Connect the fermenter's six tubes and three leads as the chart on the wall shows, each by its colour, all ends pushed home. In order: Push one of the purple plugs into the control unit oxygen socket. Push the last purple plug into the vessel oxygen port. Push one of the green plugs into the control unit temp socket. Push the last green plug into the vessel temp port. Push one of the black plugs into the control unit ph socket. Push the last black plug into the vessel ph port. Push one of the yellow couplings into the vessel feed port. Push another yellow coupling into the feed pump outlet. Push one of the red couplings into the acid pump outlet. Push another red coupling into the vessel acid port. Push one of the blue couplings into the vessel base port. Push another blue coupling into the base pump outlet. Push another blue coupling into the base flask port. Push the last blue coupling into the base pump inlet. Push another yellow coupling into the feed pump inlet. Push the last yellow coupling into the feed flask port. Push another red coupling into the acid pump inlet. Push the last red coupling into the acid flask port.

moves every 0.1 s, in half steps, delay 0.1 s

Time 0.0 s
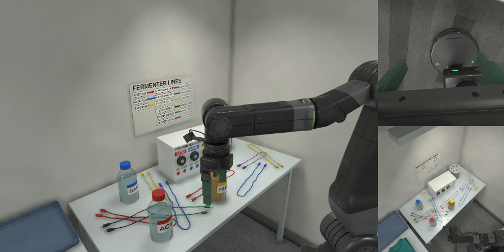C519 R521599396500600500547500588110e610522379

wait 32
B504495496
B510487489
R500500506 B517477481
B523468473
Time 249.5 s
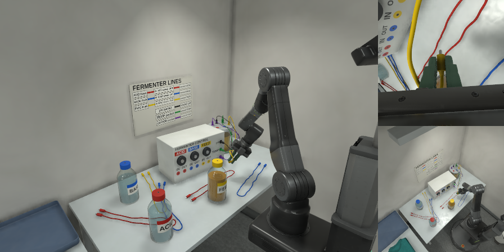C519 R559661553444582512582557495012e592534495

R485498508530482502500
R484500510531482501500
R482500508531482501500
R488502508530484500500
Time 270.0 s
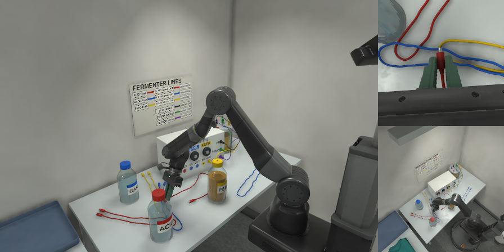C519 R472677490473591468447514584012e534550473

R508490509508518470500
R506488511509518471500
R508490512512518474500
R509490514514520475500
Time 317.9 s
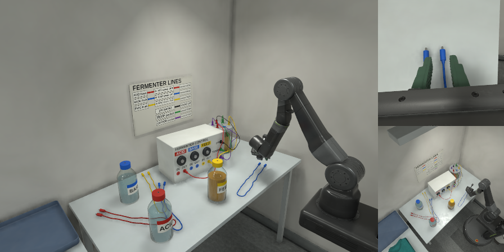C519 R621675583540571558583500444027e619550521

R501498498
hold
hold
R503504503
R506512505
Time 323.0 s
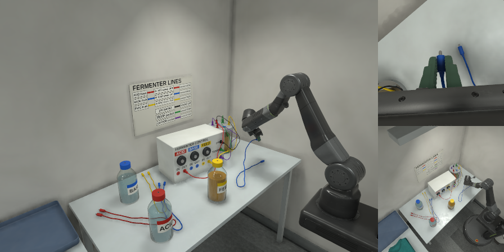C519 R614645606540583539523532408012e626544517

R474444536502522525500
R473446537502522528500
R470448537502520528500
R467452538502520528500
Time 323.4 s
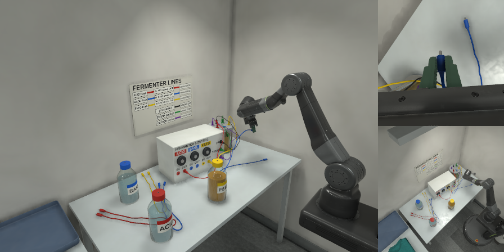C519 R608633614528590534501535406012e627544518

R465456536502518528500
R465458536500516530500
R467460535502516531500
R465468536502516531500
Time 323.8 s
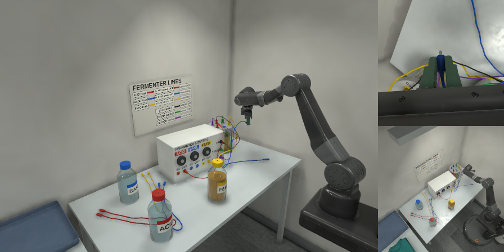C519 R600624622512594532480534408012e628546522

R464476535501512533500
R463484536501510533500
R461484535502510534500
R460486534502510534500
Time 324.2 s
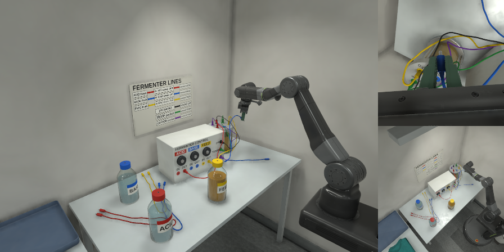C519 R591621631491594532464527411012e629549526

R462486534502510534500
R461492532502508534500
R462500531502506534500
R462508531504504535500
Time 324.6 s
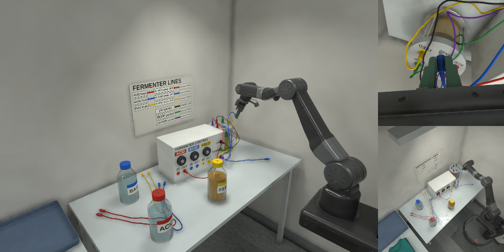C519 R583619639470589534453517414012e629552531

R459514531504502535500
R459514531504500535500
R462512534504500535500
R468514530503502532500
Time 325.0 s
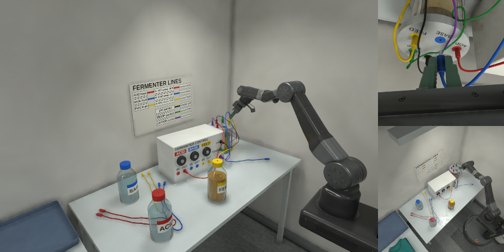C519 R574623646448577536449506414012e630557537

R470518525503502527500
R477520517504500517500
R484520512502500510500
R489514506
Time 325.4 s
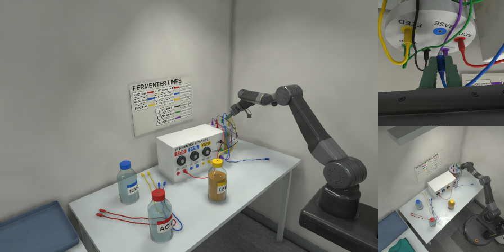C519 R569628651438568538448500415012e630562541

R493506502
hold
hold
R500498497
hold
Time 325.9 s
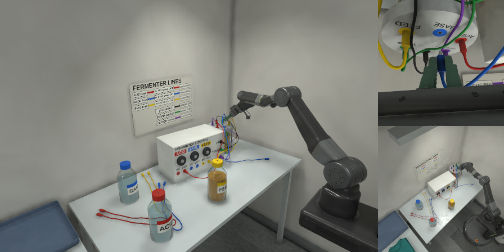C519 R568629652438568538448500415012e629564542

hold
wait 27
R500508497
R498518499
R498522499
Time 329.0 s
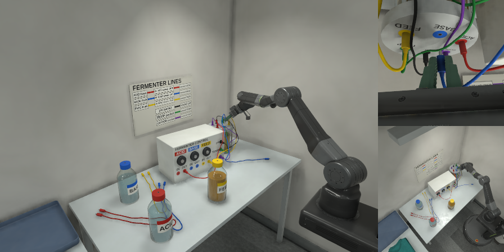C519 R567631652438568538447500415012e629564543

R498520499
R497520497
R497518497
R498510496
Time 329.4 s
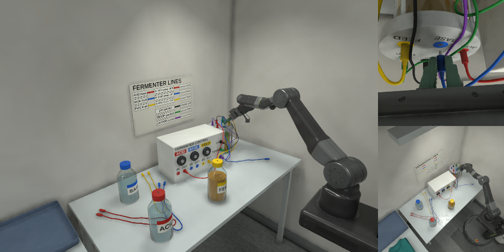C519 R567636652438568538448500415012e628566544

R500502497
hold
hold
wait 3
R500502497
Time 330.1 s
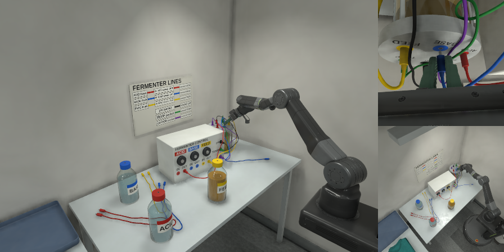C519 R567636652438568538448500415012e628566544

R500506494
R498508496
R498506496
R498510496
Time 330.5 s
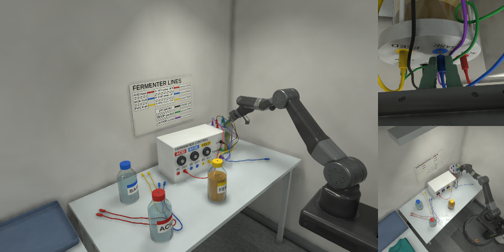C519 R567638652438568538447500415012e628567544

R497512495
hold
hold
hold
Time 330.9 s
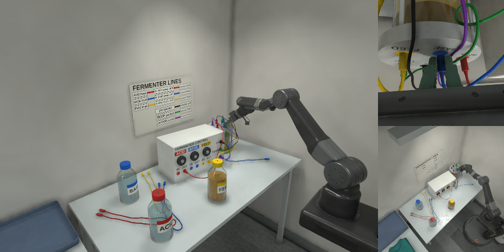C519 R567639652437568539447500415012e628567544

R497516495
R497524495
R497528495
R497526495
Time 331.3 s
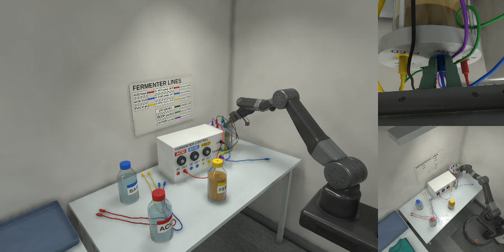C519 R567640652437567540447501415012e628567544

R497528495
hold
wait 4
R495518496
R495508496
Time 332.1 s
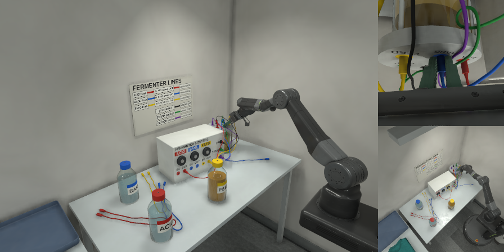C519 R567640652437566540447501415012e628567544

R495500496
R495492496
R495490496
hold
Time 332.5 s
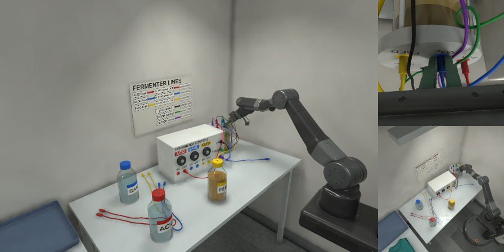C519 R567640652438569538447500415012e628567544

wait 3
R495494496500500503515
R495496496
hold
hold
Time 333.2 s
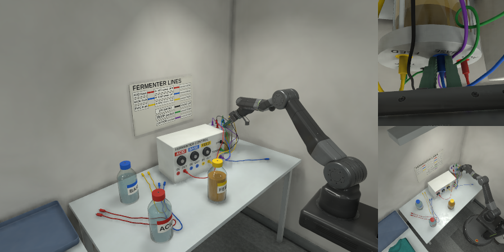C519 R566640652438569538447500415022e628567544

hold
hold
hold
hold
